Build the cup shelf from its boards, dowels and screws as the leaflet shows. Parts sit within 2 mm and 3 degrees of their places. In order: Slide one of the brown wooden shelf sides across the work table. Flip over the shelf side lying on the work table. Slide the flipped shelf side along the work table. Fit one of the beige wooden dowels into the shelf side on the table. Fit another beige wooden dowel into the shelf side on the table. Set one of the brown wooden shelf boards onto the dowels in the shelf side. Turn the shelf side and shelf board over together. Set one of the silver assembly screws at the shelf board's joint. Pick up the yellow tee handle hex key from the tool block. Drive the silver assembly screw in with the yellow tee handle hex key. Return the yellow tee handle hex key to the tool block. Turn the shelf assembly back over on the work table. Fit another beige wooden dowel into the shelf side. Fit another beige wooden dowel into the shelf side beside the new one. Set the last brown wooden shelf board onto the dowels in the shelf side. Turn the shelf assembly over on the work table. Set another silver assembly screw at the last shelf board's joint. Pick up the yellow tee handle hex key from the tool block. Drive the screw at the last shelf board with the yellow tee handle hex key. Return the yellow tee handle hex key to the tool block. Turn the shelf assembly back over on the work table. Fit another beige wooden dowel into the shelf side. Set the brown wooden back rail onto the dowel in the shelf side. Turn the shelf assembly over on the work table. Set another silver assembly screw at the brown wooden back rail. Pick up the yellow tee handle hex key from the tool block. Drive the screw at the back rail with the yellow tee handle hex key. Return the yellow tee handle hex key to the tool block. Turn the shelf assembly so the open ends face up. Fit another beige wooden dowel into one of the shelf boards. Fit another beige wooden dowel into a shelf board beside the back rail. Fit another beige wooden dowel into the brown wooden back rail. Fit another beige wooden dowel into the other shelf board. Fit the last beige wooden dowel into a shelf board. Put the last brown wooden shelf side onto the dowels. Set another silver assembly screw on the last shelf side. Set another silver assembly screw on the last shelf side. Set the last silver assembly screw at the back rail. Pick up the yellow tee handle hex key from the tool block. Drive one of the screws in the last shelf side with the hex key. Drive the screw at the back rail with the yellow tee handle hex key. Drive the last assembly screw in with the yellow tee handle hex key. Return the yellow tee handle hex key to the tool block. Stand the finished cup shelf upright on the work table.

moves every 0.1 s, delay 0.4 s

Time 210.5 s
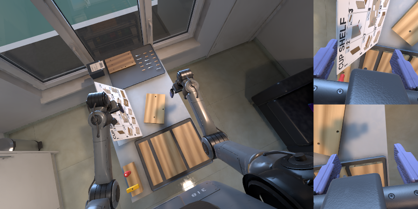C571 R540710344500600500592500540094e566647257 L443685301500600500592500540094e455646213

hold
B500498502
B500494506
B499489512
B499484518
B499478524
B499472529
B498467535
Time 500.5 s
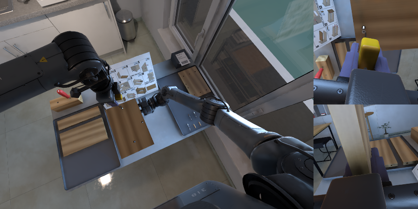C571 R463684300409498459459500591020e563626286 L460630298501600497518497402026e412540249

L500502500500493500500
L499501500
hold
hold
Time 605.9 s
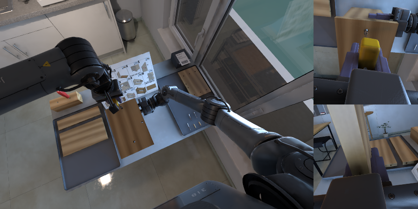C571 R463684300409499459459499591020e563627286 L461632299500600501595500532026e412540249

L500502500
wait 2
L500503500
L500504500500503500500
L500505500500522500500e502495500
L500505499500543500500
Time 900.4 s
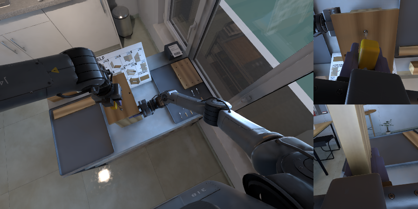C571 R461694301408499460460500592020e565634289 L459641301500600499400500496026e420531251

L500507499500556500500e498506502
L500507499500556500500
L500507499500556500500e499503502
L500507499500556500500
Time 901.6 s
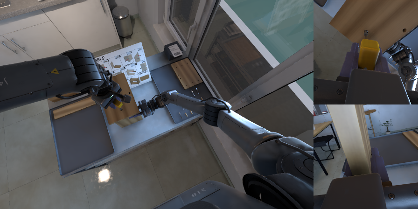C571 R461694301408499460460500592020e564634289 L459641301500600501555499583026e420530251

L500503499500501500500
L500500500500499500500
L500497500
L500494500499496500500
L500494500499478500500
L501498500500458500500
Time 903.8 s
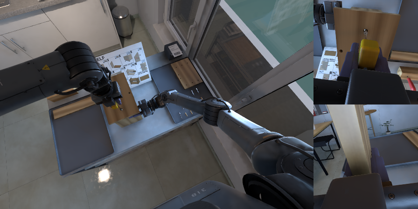C571 R461694301408499460460500592020e564634289 L459639301500600500409500458026e411544251

L500499500500448500500
L500499500500447500500e500500500
L499500500500447500500e501497500
L500500501500447500500e500500500
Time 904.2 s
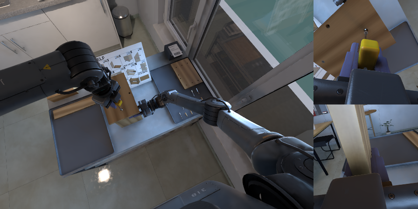C571 R461694301408499460460500592020e564634289 L459640301500600500469500405026e411545251

L500500500500447500500e500499500
L499500500500447500500e499501500
L499500500500447499500e499500499
L500500500500451499500e500499499
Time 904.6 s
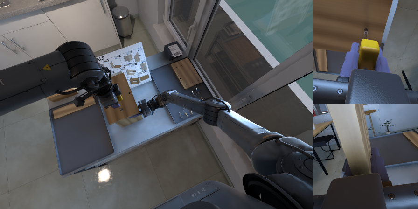C571 R461694301408499460460500592020e564634289 L459640301500600500547500412026e411544251

L500499501500470500500
L500500500500490500500
L500500500
hold
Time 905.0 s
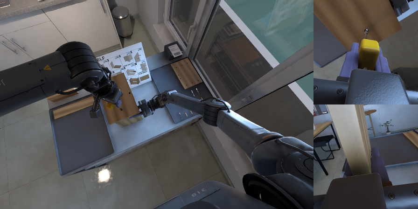C571 R459690300408499460460500592020e562629287 L457636299500600500596500474026e408540250

hold
hold
hold
hold
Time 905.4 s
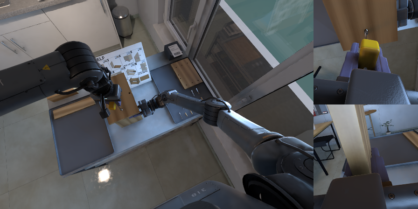C571 R461694301408499460460500592020e564634289 L459640301501600500600499501026e411545251

hold
hold
hold
hold
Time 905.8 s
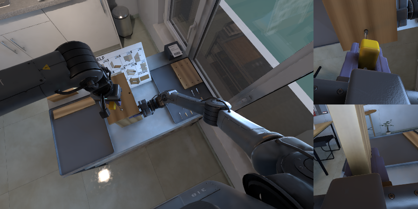C571 R461694301408499460460500592020e564634289 L459640301501600500600499501026e411545251

hold
hold
hold
hold
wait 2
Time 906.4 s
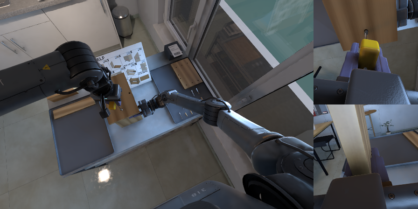C571 R461694301408499460460500592020e564634289 L459640301501600500600499501026e411545251

hold
hold
hold
hold
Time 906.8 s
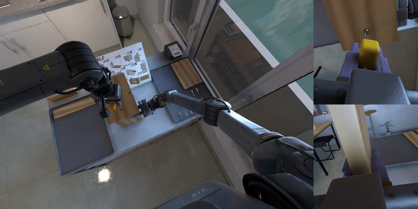C571 R461694301408499460460500592020e564634289 L459640301501600500600499501026e411545251

hold
hold
hold
hold
hold
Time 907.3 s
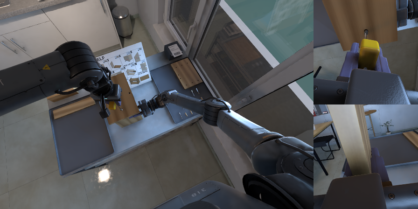C571 R461694301408499460460500592020e564634289 L459640301501600500600499501026e411545251

hold
hold
hold
L500501500
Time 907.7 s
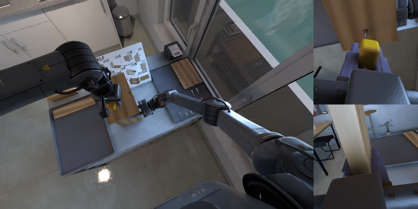C571 R461694301408499460460500592020e564634289 L459640301501600500600499501026e411545251

L500502500
L500503500
L499502500
L499502500
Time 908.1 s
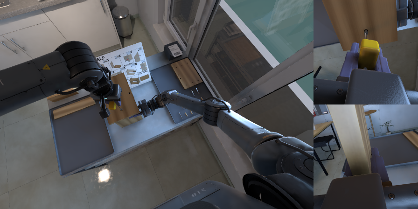C571 R461694301408499460460500592020e564634289 L459640301500600501600499501026e411545251

L499502500
hold
hold
hold
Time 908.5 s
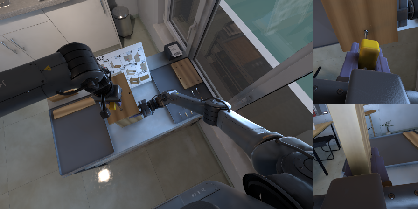C571 R461694301408499460460500592020e564634289 L459641301501600501600499501026e410545251

L499504500
L499506500500503501500
L500506500500521501500
L500506500500540501500e506492501
L500507499501549500500
L500507499501550500500
L500507499501539501500e505493502
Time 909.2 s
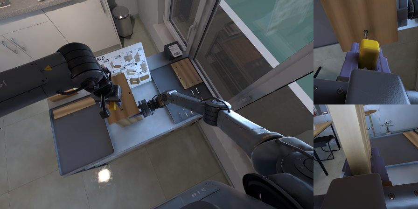C571 R461694301408499460460500592020e564634289 L459641301501600500600499499026e411546251

L500507499501526501500
L500507500501520500500
L500507500500519500500
L500507500500519501500
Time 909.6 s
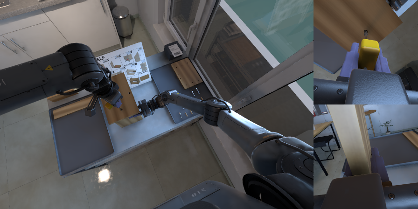C571 R461694301408499460460500592020e565634289 L459641301501600500579499439026e412541251

L500507499501519501500
L500507499501519500500e503496500
L500506500501520500500
L500506500501520500500
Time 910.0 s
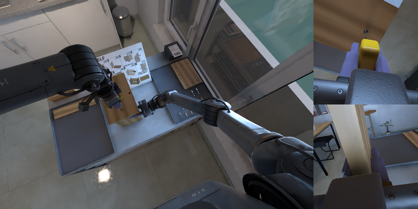C571 R459690300408499461461500592020e562629287 L457637300501600499556499417026e412535251

L500506500501519500500
L500506500501519500500
L500506500501522500500
L500507500501533500500
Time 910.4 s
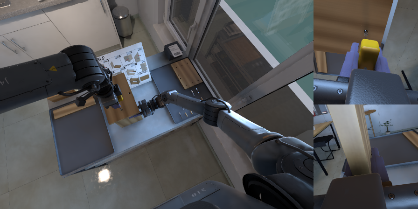C571 R461694301408499460460500592020e564634289 L459641301501600499534499406026e416537252

L500507499501545500500e509491501
L501507499501552500500
L501507499501553500500e506495501
L501507499501553500500e502500501
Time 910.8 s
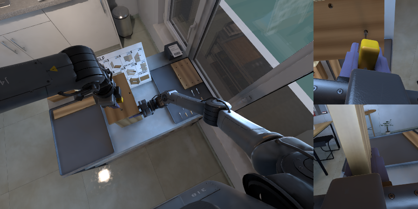C571 R461694301408499460460500592020e564634289 L459641301501600499508499400026e416536251

L501507499501553500500e499503501
L501507499501552500500
L500507499501553499500e498503501
L500506499501553499500e497504500
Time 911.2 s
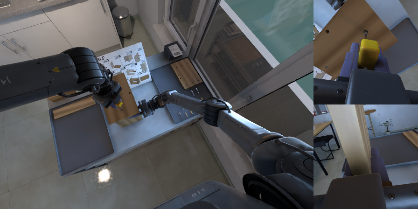C571 R461694301408499460460500592020e565634289 L459642301500600499442499419026e420532251

L500506499501553500500e498504501
L501506499500553500500
L501506499500552500500e499504501
L500507498500552500500
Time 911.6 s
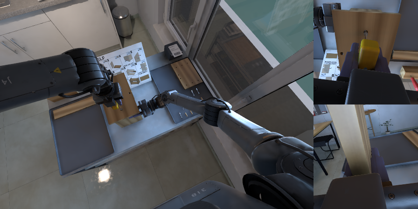C571 R461694301408500460460500592020e564634289 L459642301500600499402499482026e420531251

L500507498500553499500e497504501
L500507499500553499500e497505502
L500507499500553500500
L500507499500553500500e501503502
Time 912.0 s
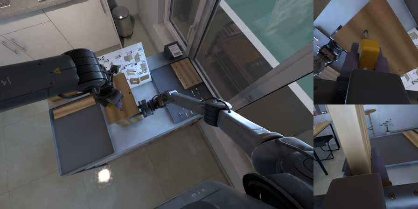C571 R461694301408500460460500592020e565634289 L459642301499600500416499555026e420531251

L500507499500553500500e497508502
L500507499500553500500e499506502
L500507499500549500500
L500507499500531500500
